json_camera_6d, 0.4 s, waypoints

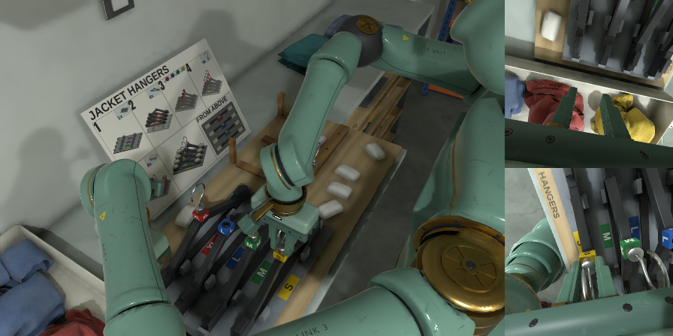R 56 146 801, 1 72 69, -83 -38 41, 19. L -185 181 723, 0 72 69, 84 37 -39, 34. Base. Camera 807, -1 -72 -69
{"right": {"position": [0.056, 0.146, 0.801], "rotation": [-0.561, 0.575, -0.596, -0.828, -0.381, 0.411], "gripper": 0.019}, "left": {"position": [-0.185, 0.181, 0.723], "rotation": [0.538, -0.584, 0.608, 0.843, 0.370, -0.391], "gripper": 0.034}, "base": [0.000, 0.000, 0.000]}

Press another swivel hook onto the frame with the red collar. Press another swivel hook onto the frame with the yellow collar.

{"right": {"position": [0.056, 0.150, 0.805], "rotation": [-0.561, 0.575, -0.596, -0.828, -0.382, 0.411], "gripper": 0.000}, "left": {"position": [-0.184, 0.180, 0.723], "rotation": [0.538, -0.584, 0.608, 0.843, 0.370, -0.391], "gripper": 0.034}, "base": [0.000, 0.000, 0.000]}
